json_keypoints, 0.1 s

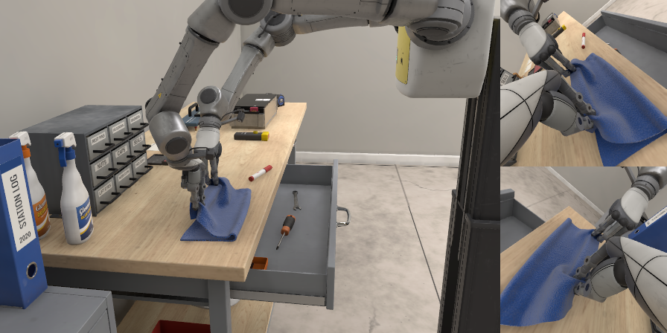R 633 58 227, 1 0 -100, -2 100 0, 0, tips 17 40 135, 28 56 136, 5 55 136, -11 46 60. L 629 226 228, 1 0 -100, -2 100 0, 0, tips 17 -39 135, 29 -52 135, 6 -54 136, -11 -45 61. Camera 282 1288 688, 18 -93 -32, -98 -18 -3
{"right": {"points": [632.3, 58.4, 347.1, 633.1, 48.3, 227.1, 632.8, 68.3, 227.1], "thumb": [16.7, 40.1, 135.3], "index": [27.9, 55.8, 135.8], "middle": [5.4, 54.9, 136.2], "ring": [-10.9, 46.5, 60.2]}, "left": {"points": [628.4, 226.4, 348.0, 629.0, 236.3, 228.0, 629.4, 216.3, 228.0], "thumb": [16.6, -39.3, 135.5], "index": [29.0, -52.4, 135.0], "middle": [6.4, -53.9, 135.7], "ring": [-10.5, -45.2, 61.2]}}

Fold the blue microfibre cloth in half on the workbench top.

{"right": {"points": [629.1, 57.7, 350.7, 629.4, 47.7, 230.7, 629.1, 67.7, 230.7], "thumb": [20.7, 72.5, 120.8], "index": [22.0, 41.1, 129.2], "middle": [5.4, 39.7, 127.6]}, "left": {"points": [625.2, 227.1, 351.0, 625.0, 236.9, 231.0, 625.4, 216.9, 231.0], "thumb": [20.5, -72.8, 121.3], "index": [21.7, -38.7, 129.1], "middle": [5.0, -39.4, 127.6], "ring": [-11.5, -46.2, 60.3]}}
